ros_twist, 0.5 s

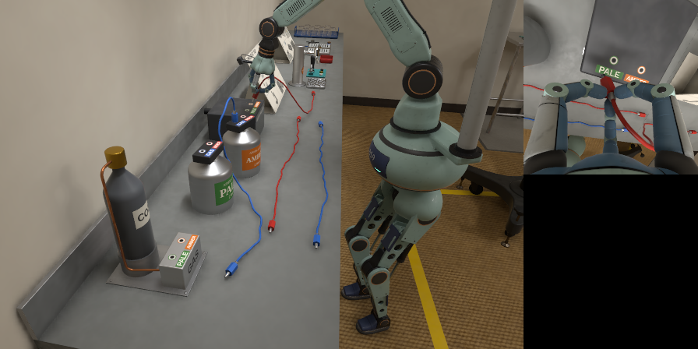R 494 -301 1031, 20 -12 -97, -50 -87 0, 13, tips 0 -15 130, 12 8 132, -13 7 132. Base. Camera 687 1077 1516, -13 -84 -53, -99 15 1

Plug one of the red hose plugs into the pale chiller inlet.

twist: {linear: {x: 0.071, y: -0.031, z: -0.001}, angular: {x: -0.18, y: 0.57, z: 0.23}}
gripper: {position: 0.000}
thumb: {thumb_x: 0.000, thumb_y: 0.000, thumb_z: 0.000}
index: {index_x: 0.000, index_y: 0.000, index_z: 0.000}
middle: {middle_x: 0.000, middle_y: 0.000, middle_z: 0.000}
cmd_vel: {linear: {x: 0.000, y: 0.000}, angular: {z: 0.000}}
